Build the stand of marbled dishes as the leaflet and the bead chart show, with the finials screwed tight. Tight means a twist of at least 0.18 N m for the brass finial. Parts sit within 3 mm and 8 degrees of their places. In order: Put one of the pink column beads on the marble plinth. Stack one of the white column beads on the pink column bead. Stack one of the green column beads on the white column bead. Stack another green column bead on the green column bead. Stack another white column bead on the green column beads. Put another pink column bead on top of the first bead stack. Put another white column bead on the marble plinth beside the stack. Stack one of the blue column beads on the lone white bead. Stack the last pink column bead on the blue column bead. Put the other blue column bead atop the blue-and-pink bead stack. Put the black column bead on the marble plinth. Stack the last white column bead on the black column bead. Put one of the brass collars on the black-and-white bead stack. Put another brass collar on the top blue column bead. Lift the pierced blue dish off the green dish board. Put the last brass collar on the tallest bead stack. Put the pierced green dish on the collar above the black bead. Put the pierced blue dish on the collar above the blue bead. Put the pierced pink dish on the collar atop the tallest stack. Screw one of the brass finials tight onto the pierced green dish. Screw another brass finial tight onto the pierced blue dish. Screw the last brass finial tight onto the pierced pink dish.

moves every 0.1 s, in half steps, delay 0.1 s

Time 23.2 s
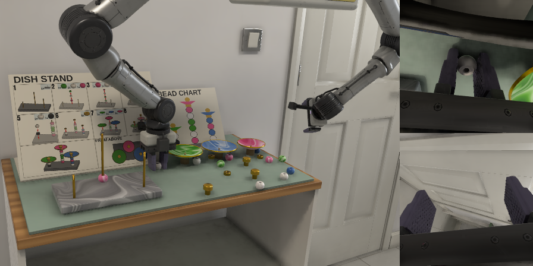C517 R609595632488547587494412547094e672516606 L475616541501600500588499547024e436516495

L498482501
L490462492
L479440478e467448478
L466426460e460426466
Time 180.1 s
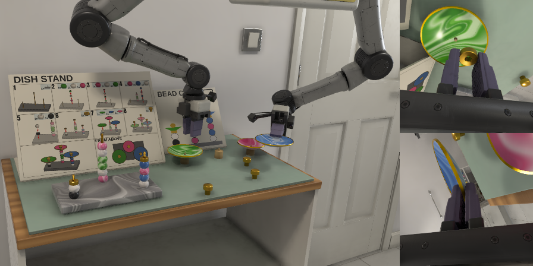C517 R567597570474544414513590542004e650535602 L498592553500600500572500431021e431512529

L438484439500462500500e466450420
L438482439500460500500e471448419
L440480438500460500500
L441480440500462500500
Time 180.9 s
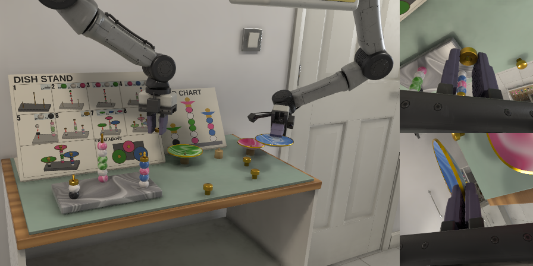C517 R567597570474544414513590542004e650535602 L474584528500600500598500481021e420490495

L440478438500462500500
L441480440500460500500
L441480440500460500500
L441480443500462500500
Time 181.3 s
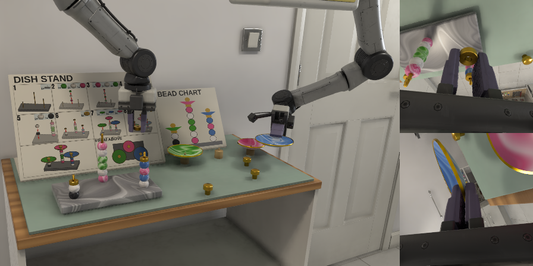C517 R567597570474544414513590542004e650535602 L461580516500600500600500509021e420474482

L442478442498462501500
L442480442498462501500
L444480445500464500500
L457484458500472500500
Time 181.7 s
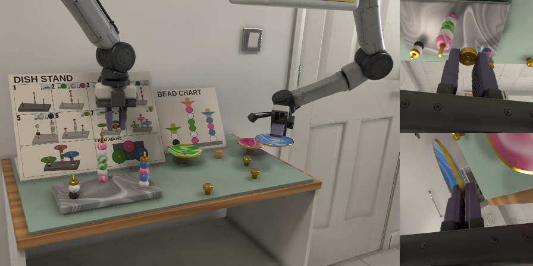C517 R567597570474544414513590542004e650535602 L449575504500600500593500536021e422460473

L473490472500482500500
L487496487500490500500
hold
hold
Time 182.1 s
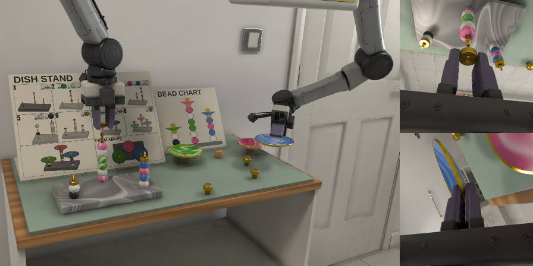C517 R567597570474544414513590542004e650535602 L444573498500600500588500547021e424454470

hold
hold
L500510500
L500518500
L500526500
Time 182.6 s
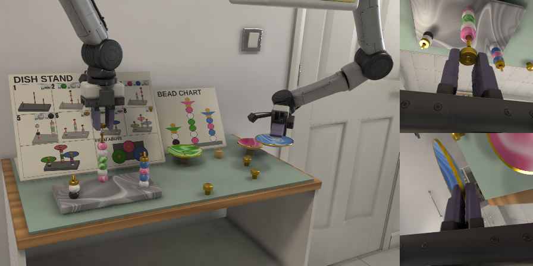C517 R567597570474544414513590542004e650535602 L444575498500600500588500547021e424454470

L500530500
L500530500
L498528501
L498524501
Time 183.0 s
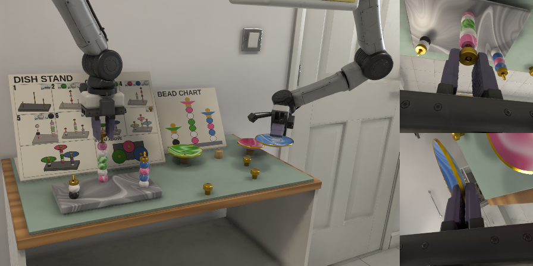C517 R567597570474544414513590542004e650535602 L444581498500600500588500547021e422460473

L498520501
L499510498
hold
L499500498
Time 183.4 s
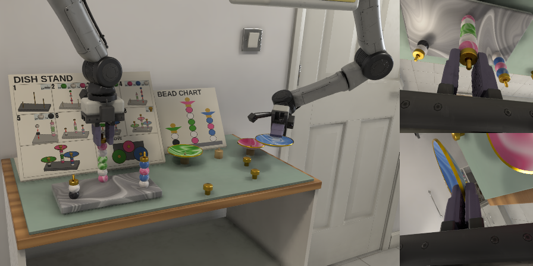C517 R567597570474544414513590542004e650535602 L444584498500600500588500547020e422463474

hold
L499500498500500500520
hold
hold
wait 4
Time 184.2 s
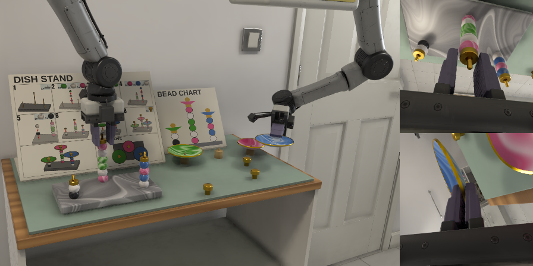C517 R567597570474544414513590542004e650535602 L444584498500600500588500547029e422463474

L501500502
L501498502
L501488502
L498474501
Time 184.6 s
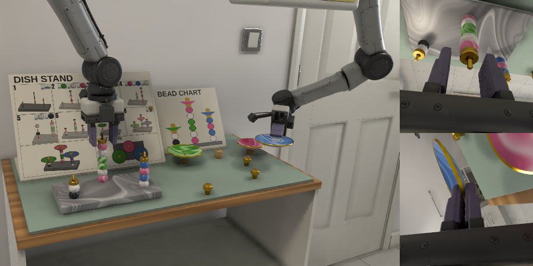C517 R567597570474544414513590542004e650535602 L444584498500600500588500547040e422463474

L498452501
L501440502501502502486
L510456505501508506500
L519486512504514510500
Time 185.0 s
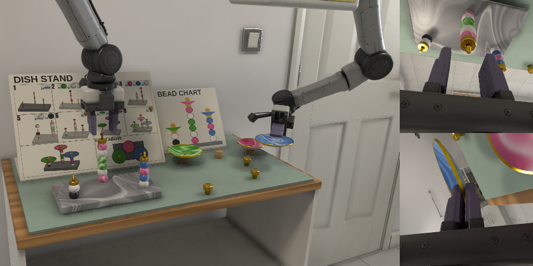C517 R567597570474544414513590542004e650535602 L444575499500600500588500547040e423455471

L530510521505520516500
L538522526507526522500
L541526531508528524500
L541528531508530524500
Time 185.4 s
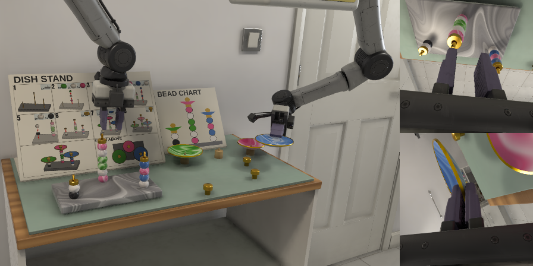C517 R567597570474544414513590542004e650535602 L449575502489599504594509534026e422460472

L540526529509530525500e490576544
L542526530509530525500e494580546
L542524533509530525500e502582544
L544524529508528524500
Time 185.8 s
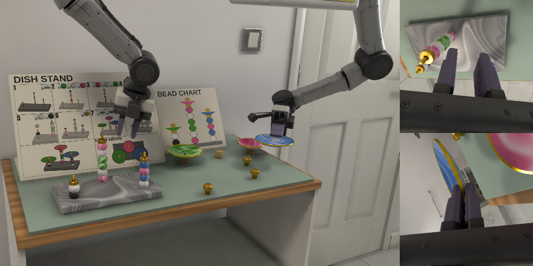C517 R567597570474544414513590542004e650535602 L458581509474595514596524515026e421475481

L542524530508528524500
L542526530506530525500
L545526531506530525500
L545526531508528524500
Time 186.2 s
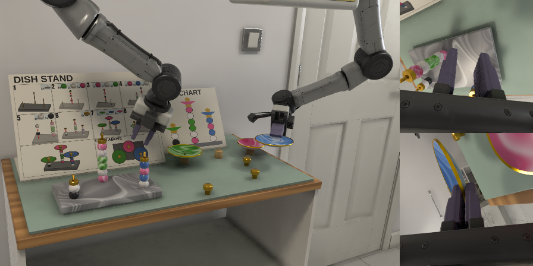C517 R567597570474544414513590542004e650534602 L467586515462589526591540496026e424493489

L544524532508528524500e532576539
L544524532508530524500e534572540
L544522532508530524500e538566530
L545522531508530524500e542558511
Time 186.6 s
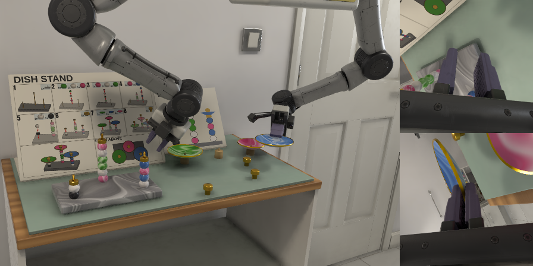C517 R567597570474544414513590542004e650535602 L476591522454580540581556480026e430509497

L545522531509528525500e544556510
L545522531508528524500e546552506
L545522531508530524500e545548505
L546522528506530525500e545544507
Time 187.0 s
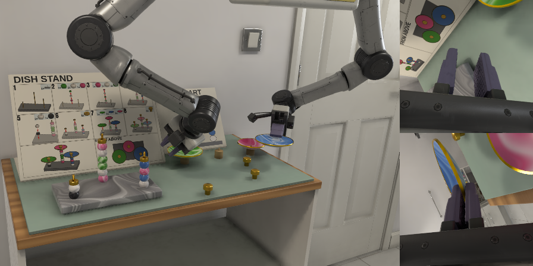C517 R567597570474544414513590542004e650535602 L485596529451568554564570469026e439521499

L547520530508530524500e545540505
L545520531508530524500e544536506
L544522529508528524500
L542522530508528524500
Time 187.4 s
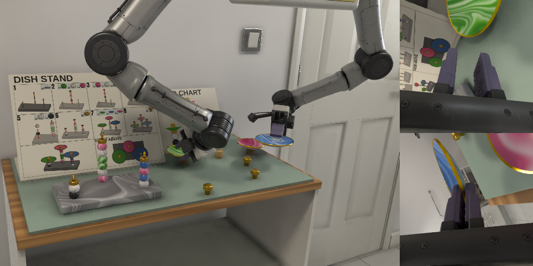C517 R567597570474544414513590542004e650534602 L495600535453557568543581461026e449529500

L538518526506524520500e534526512
L528512518504518514500e526516496
L516506507503510508500e515508490
hold
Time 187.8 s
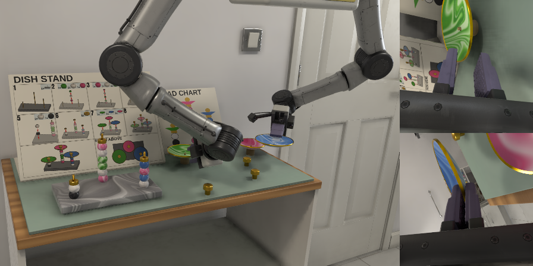C517 R567597570474544414513590542004e650535602 L503604540458547578524588459026e456535503

hold
hold
L497504507
L492508514
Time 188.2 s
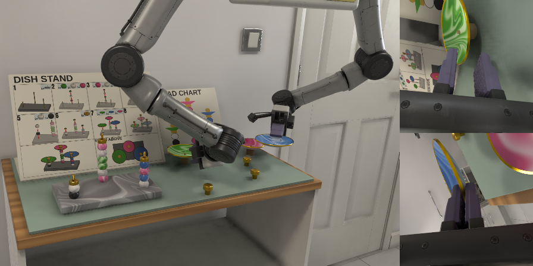C517 R567597570474544414513590542004e650535602 L504604540459546579522589459026e457535502

L490514525
L488518529499500498500
L488516526
L489510521
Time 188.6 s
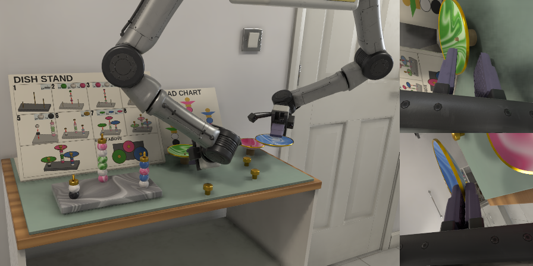C517 R567597570474544414513590542004e650535602 L501607545459547578522588459026e456535504

hold
L499502503
hold
L500500500500500500474
hold
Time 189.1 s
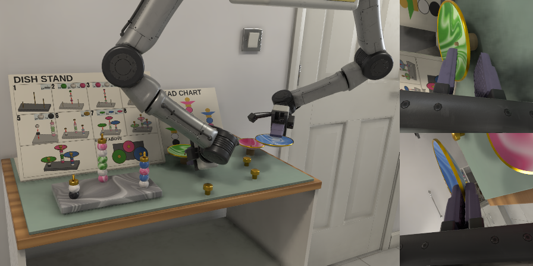C517 R567597570474544414513590542004e650535602 L500608547459547578522588459026e456535505

hold
hold
hold
hold
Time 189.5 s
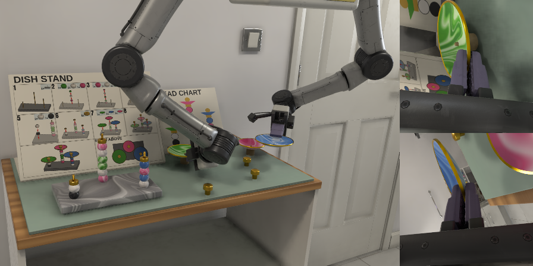C517 R567597570474544414513590542004e650535602 L500608547459547578522588459005e456535505

hold
hold
L499494498
L499482498
L493462493
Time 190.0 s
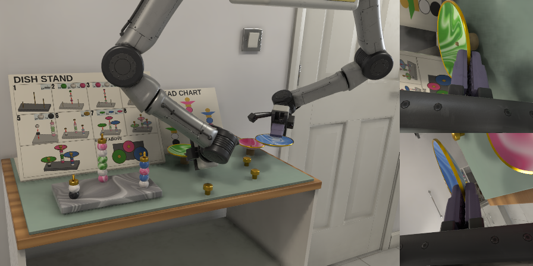C517 R567597570474544414513590542004e650535602 L500607547459547578522588459004e456535505

L483438480e462472484
L472422466e449458475
L461416456e443446465
L452422443e445438457
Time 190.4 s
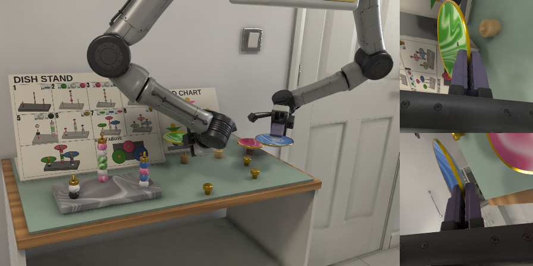C517 R567597570473544414513590542004e650535602 L496594542460547578523588458004e448529502

L446432430e449432438
L441446421e455426429
L435458416
L432464415
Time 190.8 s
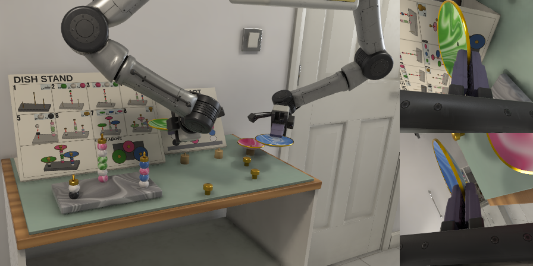C517 R567597570474544414513590542004e650535602 L485581527459547578522588458004e438515490

L434468414
L435470411
L431470413
L431468416
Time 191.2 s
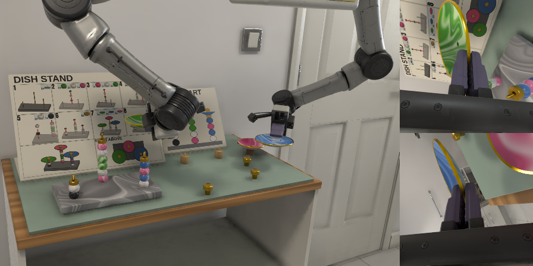C517 R567597570474544414513590542004e650534602 L471574509460547578522588459004e431500480

L432470418
L434472417
L434472417
L435488416
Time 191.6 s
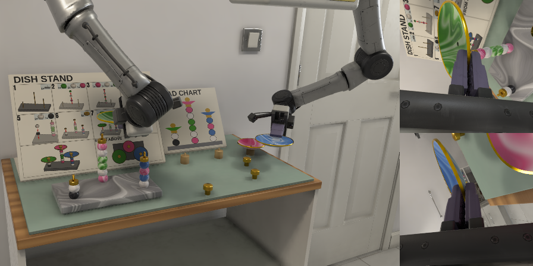C517 R567597570474544414513590542004e650534602 L457568492460547579522588459004e427485474

L436514417
L444546429
L452572443e525556491
L462586451e536572489
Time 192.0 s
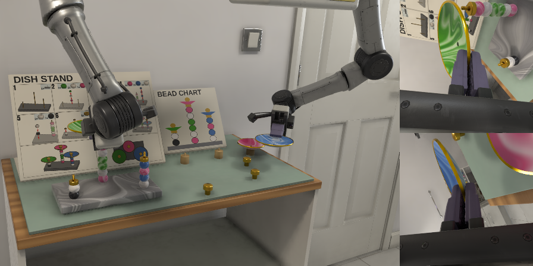C517 R567597570474544414513590542004e650534602 L444573476460547579522588459004e428483472

L467588455
L473572465
L482550478
L490528488
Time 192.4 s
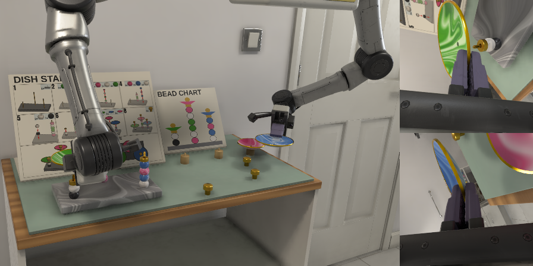C517 R567597570474544414513590542004e650535602 L438588467460547579522589459004e435498470

hold
hold
hold
L499508503
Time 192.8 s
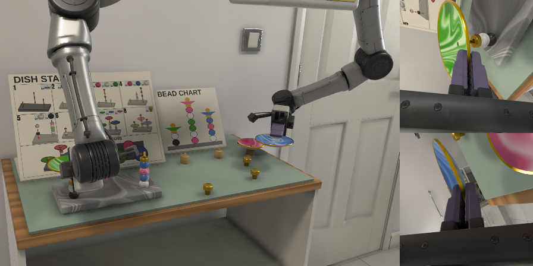C517 R567597570474544414513590542004e650535602 L437591466459547578522588459004e437501470

L499516503
L501520502502500499500
L500518500
L499516498
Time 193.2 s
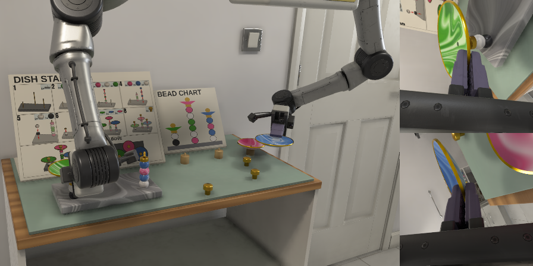C517 R567597570474544414513590542004e650535602 L437594467460546579523589459004e439503470

L500516500
L500514500
L498512501
hold
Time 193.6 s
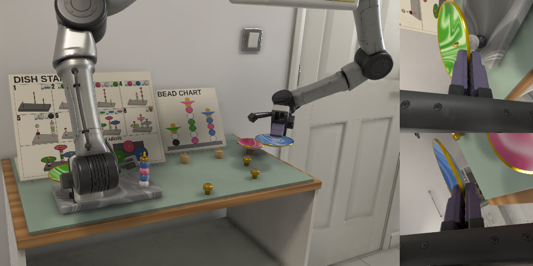C517 R567597570474544414513590542004e650535602 L437597466460546579523589459004e441506470

hold
L500500500
hold
L500500500500500500522
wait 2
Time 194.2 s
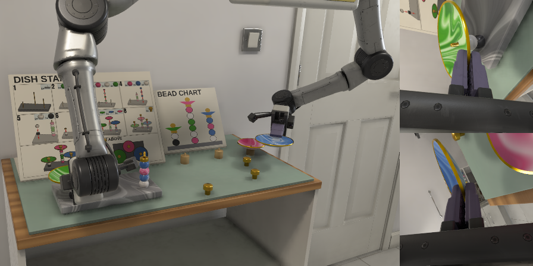C517 R567597570474544414513590542004e650535602 L437598467460547579523588459004e441507470

hold
hold
hold
L501500497
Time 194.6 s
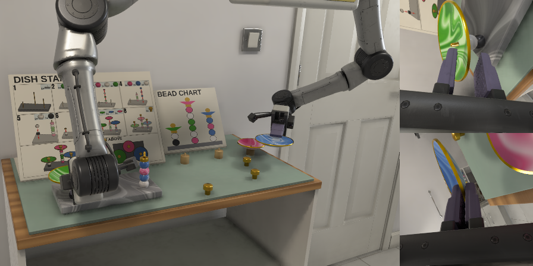C517 R567597570474544414513590542004e650535602 L437598467460547579523588459026e441507470

L505496490
L513490483
L533484484500502500500
L552482496500504500500
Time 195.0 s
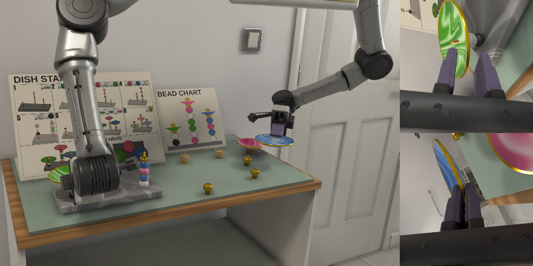C517 R567597570474544414513590542004e650535602 L438597465460547579523589459026e442506469

L575488522500508500500
L590494545500510500500e497508511
L597496560503512501500e499514517
L596498563503512501500e502516515
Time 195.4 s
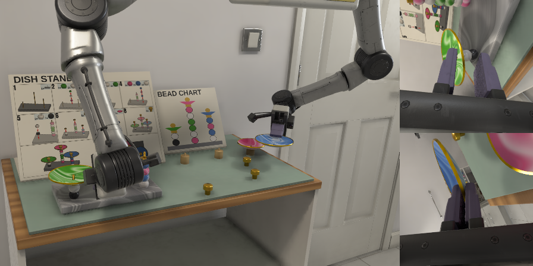C517 R567597570474544414513590542004e650535602 L452594468463547580521588458026e441506469

L595498561500512500500e506520513
L597500560500512500500
L598498562502512499500
L596498563502512499500
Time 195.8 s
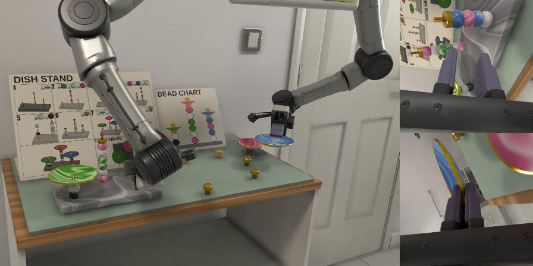C517 R567597570474544414513590542004e650535602 L472593481470546583517589457026e442510472

L593496562500512500500
L595496561501512502500e522534519
L595496558500512500500e527540523
L595500561502512499500e529542524
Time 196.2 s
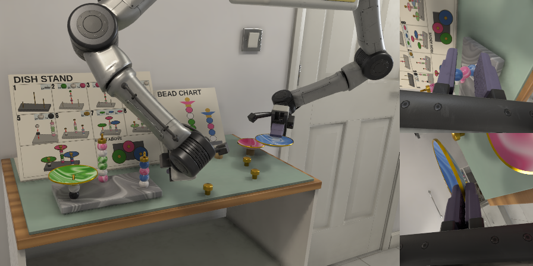C517 R567597570474544414513590542004e650535602 L492593494477546586513589456026e447516475

L595502561502512499500e534542521
L598500562500512500500e540544522
L596500563500512500500e542544526
L594500564500512500500e544544529
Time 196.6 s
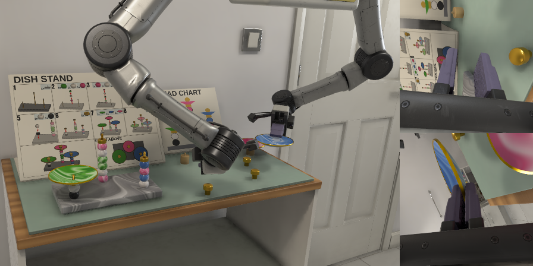C517 R567597570474544414513590542004e650535602 L512593506484546587509589455026e454525480

L595500561500512500500e547544530
L595500561500512500500e551542529
L595498561502512499500e552540531
L595498561502512499500e556538533
